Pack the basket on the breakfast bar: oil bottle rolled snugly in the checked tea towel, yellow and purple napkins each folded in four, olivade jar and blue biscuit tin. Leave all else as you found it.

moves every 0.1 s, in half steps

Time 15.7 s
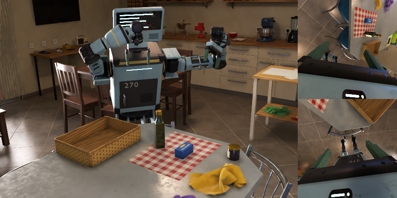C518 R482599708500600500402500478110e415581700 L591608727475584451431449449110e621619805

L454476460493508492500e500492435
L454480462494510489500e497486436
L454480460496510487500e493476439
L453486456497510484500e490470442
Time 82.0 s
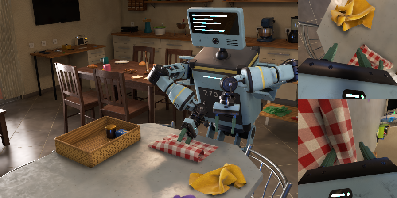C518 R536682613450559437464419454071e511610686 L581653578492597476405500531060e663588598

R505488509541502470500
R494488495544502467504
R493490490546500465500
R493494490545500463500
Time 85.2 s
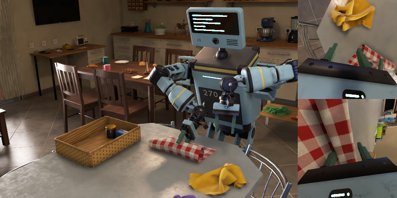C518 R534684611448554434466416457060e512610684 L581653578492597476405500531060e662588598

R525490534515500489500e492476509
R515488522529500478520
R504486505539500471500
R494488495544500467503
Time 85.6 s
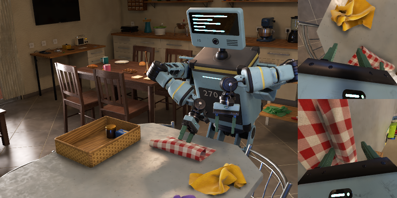C518 R538681616457572446456431443082e509605688 L581653578492597476405500531060e663588598

R493490490546500465500
R493494490545500463500
R493500490545502463500
R491510490546500465500
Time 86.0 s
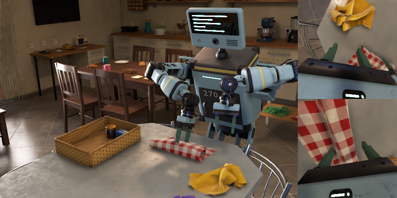C518 R536680614480595475441468426085e507607689 L581653578492597476405500531060e662588598

R493532492542500468500
R496548495536500474460
R499536498520500485460
R499512498506500494460
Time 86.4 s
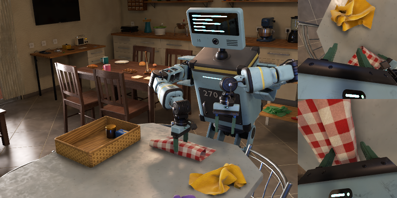C518 R536687612500600500438500421070e511618684 L581653578492597476405500531060e662588598

R500500500500500500460
R498500501498500501460
R500500500500500500490
R497500499499500503490
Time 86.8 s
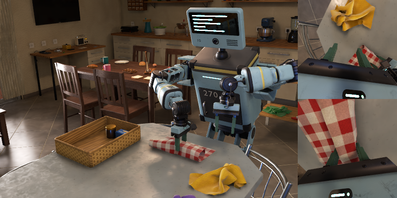C518 R536687612500600500438500421049e511618684 L581653578492597476405500531060e662588598

R497496497483500514490e490474509
R497490497470500524500
R499490498476500518500
hold
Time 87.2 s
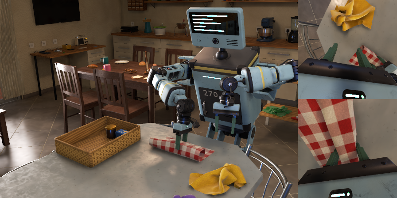C518 R535686612488598485439480423049e509612686 L581653578492597476405500531060e662588598

hold
hold
hold
hold
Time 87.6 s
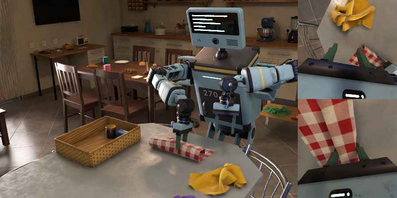C518 R535686612488598485439480423049e509612686 L581653578492597476405500531060e662588598

R497494499481500514500
R497490497465500528500
R500488500460498532500
R502490499460498532500
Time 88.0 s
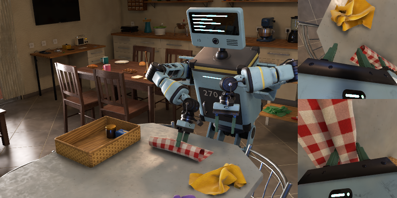C518 R534685611469587462446451431049e508608688 L581653578492597476405500531060e662588598

R502492499459500530500e513482494
R501494497459500530500e517492488
R499494498458500532500
R500496500461500529515
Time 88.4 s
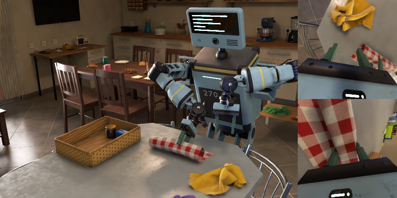C518 R534684611451562438462421452050e511607686 L581653578492597476405500531060e662588598

R502496499476500518512
R502500499492500507500
hold
R501502504
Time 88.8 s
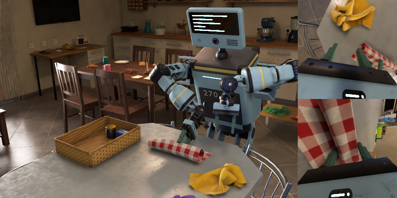C518 R535684611448554434466416458061e513609684 L581653578492597476405500531060e662588598

R515496520
R526492536503500497511e503486501
R525490534515500489500
R515488522529500478521
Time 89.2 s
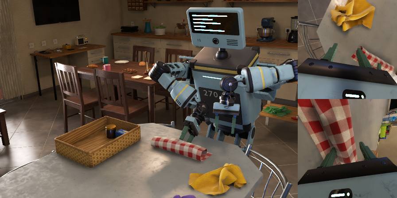C518 R539682617451562438462422451079e513606685 L582653578492597476405500531060e662588598

R502488506539500471500
R494490494544500467503
R493492490546500465500
R492494488546500465500
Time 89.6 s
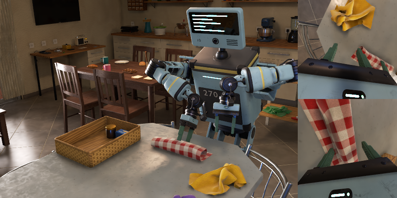C518 R538680616471588463446453431086e508603689 L581653578492597476405500531060e662588598

R492500488546500465500
R493508490544500465500
R494530494542500468500
R494546495537500472460
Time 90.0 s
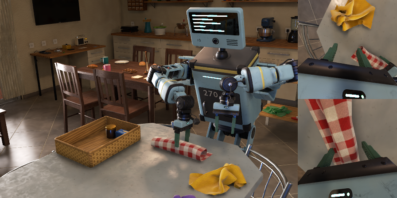C518 R537684614495600494438492422086e509611687 L581653578492597476405500531060e662588598

R497536499522500483460
R499512498507500496460
R500500500500500500460
R500500500498500501490
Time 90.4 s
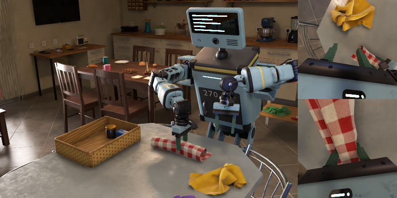C518 R537687614500600500438500421051e511617684 L581653578492597476405500531060e662588598

R498500501500500500490
R498500501497500503490
R497496499481500514490e488472510
R496490495467500527500
